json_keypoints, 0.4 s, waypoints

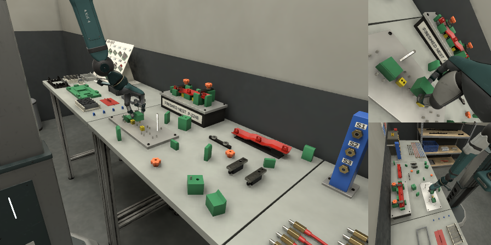R -70 -487 62, -21 0 -98, 1 -100 0, 17, tips 17 24 124, 15 68 125, 7 45 63. Base. Camera -889 -35 445, 69 -60 -42, -65 -76 3
{"arm": {"points": [-44.7, -487.2, 179.0, -70.2, -468.7, 61.7, -69.9, -505.9, 61.7], "thumb": [16.8, 24.3, 124.3], "index": [15.4, 68.3, 125.3], "middle": [6.8, 44.7, 62.6]}, "base": [0.0, 0.0, 0.000]}

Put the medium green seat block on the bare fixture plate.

{"arm": {"points": [-44.4, -487.3, 164.4, -70.0, -476.7, 47.1, -69.8, -498.7, 47.2], "thumb": [16.8, 43.3, 119.3], "index": [18.1, 48.7, 119.4], "middle": [6.8, 44.7, 62.5]}, "base": [0.1, 0.0, 0.001]}
